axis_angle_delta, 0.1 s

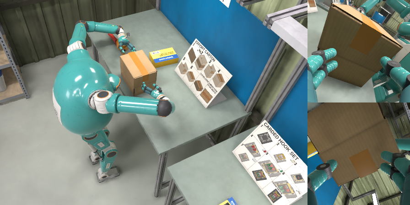R 393 -52 138, -6 98 -17, -91 2 41, 74, tips 0 -46 145, 12 45 147, -12 45 147. L 394 305 140, -7 -99 -15, -89 0 45, 74, tips 0 46 146, 12 -45 147, -12 -45 146. Base. Camera -226 -1187 1571, 32 54 -78, 89 -44 6

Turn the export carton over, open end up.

right position: 0.0 0.0 0.0; rotation: 0.33 0.89 -0.32 0.9; gripper: 7.4; thumb: 0.0 0.0 0.0; index: 0.0 0.0 0.0; middle: 0.0 0.0 0.0
left position: 0.0 -0.5 0.0; rotation: -0.19 -0.70 -0.68 2.3; gripper: 7.4; thumb: 0.0 0.0 0.0; index: 0.0 0.0 0.0; middle: 0.0 -0.1 0.0
base: 0.0 0.0 0.0
